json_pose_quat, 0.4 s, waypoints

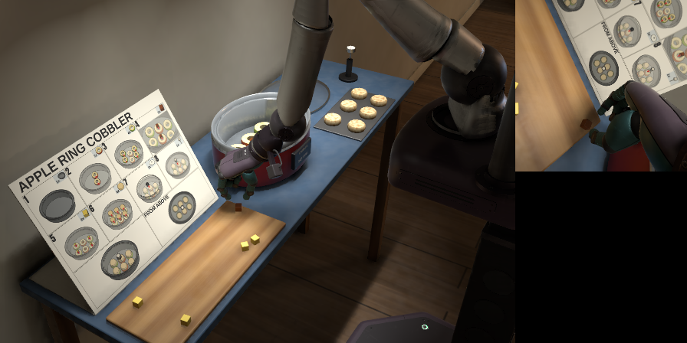R 474 206 57, 10 -14 -98, 83 56 0, 14, tips 15 26 124, 15 68 125, 6 43 74, -10 40 66, -22 39 59. Base. Camera -172 1027 890, 47 -66 -59, -82 -57 -2
{"arm": {"position": [0.474, 0.206, 0.057], "rotation": [0.077, 0.467, 0.880, -0.041], "gripper": 0.014, "thumb": [0.015, 0.026, 0.124], "index": [0.015, 0.068, 0.125], "middle": [0.006, 0.043, 0.074], "ring": [-0.010, 0.040, 0.066], "little": [-0.022, 0.039, 0.059]}, "base": [0.000, 0.000, 0.000]}

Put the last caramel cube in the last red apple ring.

{"arm": {"position": [0.474, 0.206, 0.030], "rotation": [0.077, 0.463, 0.882, -0.041], "little": [-0.021, 0.039, 0.059]}}
